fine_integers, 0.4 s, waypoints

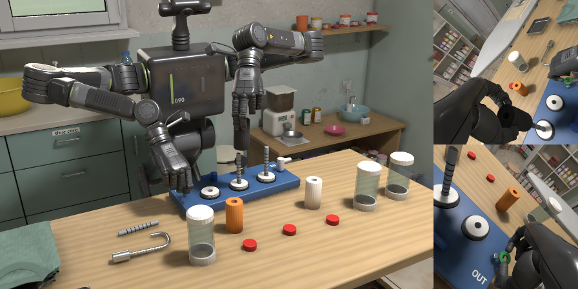R 502 -195 51, 0 0 -100, 97 23 0, 9, tips 18 29 107, 18 63 108, 6 44 65, -10 41 58, -22 41 52. L 529 -23 227, -1 0 -100, -85 53 1, 35, tips 15 -20 124, 24 -69 125, 7 -70 125, -10 -43 56, -22 -42 51. Camera 1400 -473 576, -85 37 -39, 41 91 -3
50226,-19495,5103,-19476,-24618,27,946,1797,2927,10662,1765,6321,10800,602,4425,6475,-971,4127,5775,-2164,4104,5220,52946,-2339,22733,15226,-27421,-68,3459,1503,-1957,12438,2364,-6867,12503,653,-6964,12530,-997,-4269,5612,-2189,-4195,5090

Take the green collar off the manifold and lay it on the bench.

51662,-23139,4686,-20552,-23740,24,0,1755,3163,10491,1852,5867,10617,604,4434,6477,-979,4142,5764,-2125,4065,5237,59837,-829,22443,16345,-26807,-43,1991,1552,-3764,12040,2254,-6079,12306,623,-5871,12142,-1007,-4289,5591,-2151,-4184,5111
